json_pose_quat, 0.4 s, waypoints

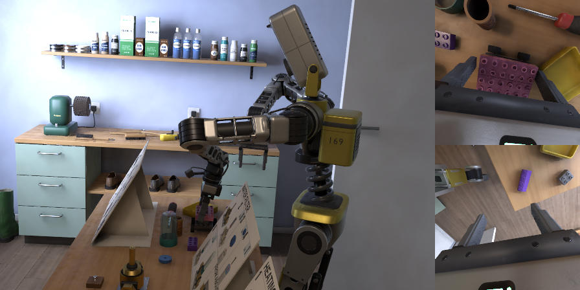R 284 -154 181, 0 0 -100, 98 21 1, 84. L 370 140 65, 21 10 -97, 40 -92 -1, 110. Base. Camera -276 1638 706, 36 -90 -23, -92 -38 6
{"right": {"position": [0.284, -0.154, 0.181], "rotation": [0.001, 0.629, 0.777, 0.003], "gripper": 0.084}, "left": {"position": [0.370, 0.140, 0.065], "rotation": [0.027, -0.972, -0.202, -0.116], "gripper": 0.110}, "base": [0.000, 0.000, 0.000]}

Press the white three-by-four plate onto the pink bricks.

{"right": {"position": [0.283, -0.155, 0.181]}, "left": {"position": [0.370, 0.140, 0.070], "rotation": [0.025, -0.971, -0.203, -0.121]}}
